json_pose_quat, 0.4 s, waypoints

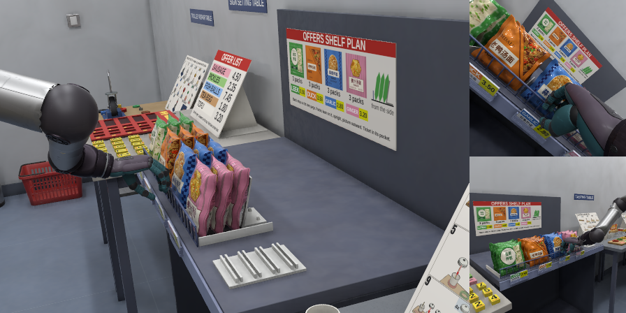R 537 189 46, 47 -2 -88, 88 12 46, 18, tips 15 31 124, 21 61 125, 4 66 125, -13 63 122, -27 63 109. Base. Camera 344 -1134 527, 28 91 -30, 95 -31 -8
{"arm": {"position": [0.537, 0.189, 0.046], "rotation": [0.188, 0.644, 0.726, 0.153], "gripper": 0.018, "thumb": [0.015, 0.031, 0.124], "index": [0.021, 0.061, 0.125], "middle": [0.004, 0.066, 0.125], "ring": [-0.013, 0.063, 0.122], "little": [-0.027, 0.063, 0.109]}, "base": [0.000, 0.000, 0.000]}

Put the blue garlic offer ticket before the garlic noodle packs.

{"arm": {"position": [0.530, 0.189, 0.057], "rotation": [0.187, 0.644, 0.726, 0.151], "gripper": 0.016, "thumb": [0.015, 0.032, 0.124], "middle": [0.004, 0.062, 0.125], "ring": [-0.013, 0.062, 0.122], "little": [-0.027, 0.064, 0.109]}}
